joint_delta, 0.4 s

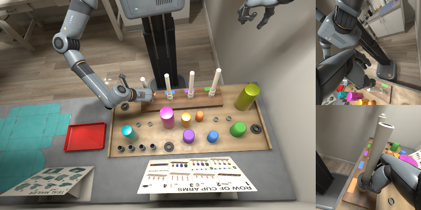R joints 28 53 -57 88 -77 62 126, 375 -102 145, -42 3 -91, 16 99 -4, 16, tips 18 22 124, 25 64 125, 6 45 64, -14 42 56. L joints 71 116 -78 110 -45 103 49, 324 360 472, 2 0 -100, 77 64 1, 42, tips 17 -17 124, 26 -76 125, 6 -76 125, -13 -41 67. Torso joints 820. Base. Camera 848 23 948, -44 -9 -89, 8 99 -14

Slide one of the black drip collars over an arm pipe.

R493483495472497486479485t501515497i499486496m500500500r500500500 L500495500495500501500501t500500500i500499500m500500500r500500500 B500500500
